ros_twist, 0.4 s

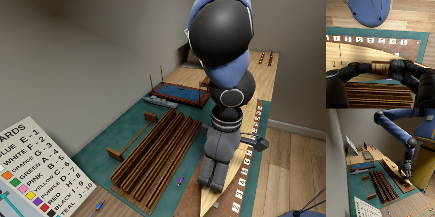R 560 63 90, 0 0 -100, 21 98 0, 46, tips 0 -36 158, 15 33 159, -15 33 159. Base. Camera 571 337 509, 34 -73 -59, -93 -34 -12

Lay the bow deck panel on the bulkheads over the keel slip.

twist: {linear: {x: 0.000, y: 0.000, z: 0.030}, angular: {x: 0.00, y: 0.00, z: 0.00}}
gripper: {position: 0.051}
thumb: {thumb_x: 0.000, thumb_y: -0.005, thumb_z: 0.003}
index: {index_x: 0.000, index_y: 0.000, index_z: 0.000}
middle: {middle_x: 0.000, middle_y: 0.000, middle_z: 0.000}
cmd_vel: {linear: {x: 0.000, y: 0.000}, angular: {z: 0.000}}
